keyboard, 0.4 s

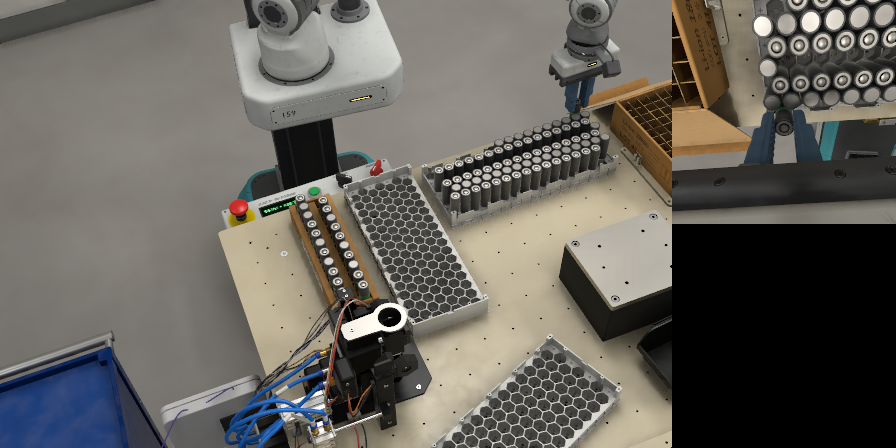R 352 1054 1166, 0 100 0, -94 0 -35, 17. Camera 1144, -7 76 65, 100 9 0

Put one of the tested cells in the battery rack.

> f4 x5
